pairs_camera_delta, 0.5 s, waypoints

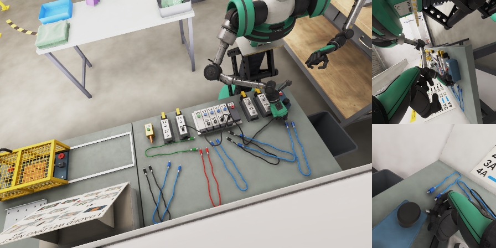R 564 -51 1075, 30 35 88, 39 80 -45, 2, tips 18 34 106, 19 58 107, 6 44 65, -9 41 57, -21 40 52. L 737 -310 1009, -17 99 -1, 97 17 -19, 12, tips 17 -28 106, 17 -66 108, 6 -44 74, -10 -40 66, -21 -39 59. Base. Camera 992, -9 -45 -89

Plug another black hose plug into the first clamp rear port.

R: position x=-2 y=-10 z=-28 grip=-2 thumb thumb_x=+1 thumb_y=+7 thumb_z=-4 index index_x=+1 index_y=-5 index_z=-2 middle middle_x=+0 middle_y=+1 middle_z=-2 ring ring_x=-1 ring_y=+1 ring_z=-1 little little_x=+0 little_y=+1 little_z=-1 | L: position x=+0 y=+0 z=+0 grip=+1 thumb thumb_x=+0 thumb_y=+0 thumb_z=+0 index index_x=+0 index_y=+0 index_z=+0 middle middle_x=+0 middle_y=+0 middle_z=+0 ring ring_x=+0 ring_y=-1 ring_z=+0 little little_x=+0 little_y=+0 little_z=-1
